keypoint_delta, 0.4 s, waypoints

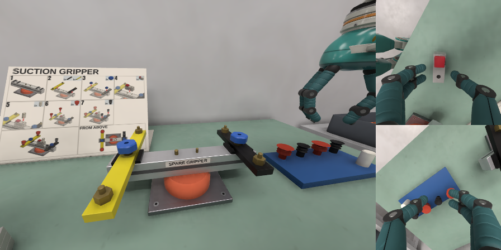R 300 70 253, -1 100 0, -92 0 38, 40, tips 0 -29 146, 12 28 147, -12 28 147. L -275 165 80, 1 100 0, -67 1 74, 48, tips 0 33 146, 12 -32 147, -12 -32 147. Base. Head -24 20. Camera 227, 0 34 94, 100 0 0

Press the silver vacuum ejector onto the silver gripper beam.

R585514510500499516501500484t500500500i500500500m500500500 L500526500497499505504499498t500500500i500500500m500500500 B500500500
